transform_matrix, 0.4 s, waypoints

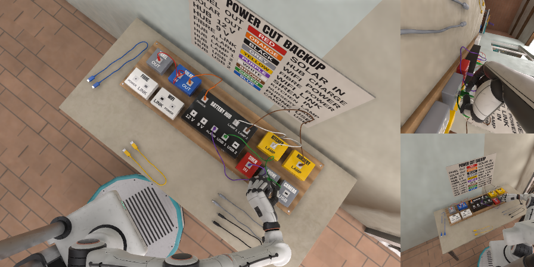R 771 -111 73, 81 40 -42, -43 90 3, 2, tips 24 49 155, 26 80 158, 9 65 88, -14 61 79, -31 59 72. Base. Camera 529 49 1277, 7 13 -99, 86 -51 0
matrix: -0.392 -0.434 0.811 0.771 -0.163 0.901 0.403 -0.111 -0.905 0.026 -0.424 0.073; gripper: 0.002; thumb: 0.024 0.049 0.155; index: 0.026 0.080 0.158; middle: 0.009 0.065 0.088; ring: -0.014 0.061 0.079; little: -0.031 0.059 0.072
base: 0.000 0.000 0.000

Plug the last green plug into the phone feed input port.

matrix: -0.393 -0.434 0.811 0.771 -0.163 0.901 0.403 -0.111 -0.905 0.026 -0.424 0.074; gripper: 0.000; thumb: 0.026 0.058 0.152; index: 0.028 0.071 0.153; ring: -0.015 0.060 0.079; little: -0.030 0.059 0.073
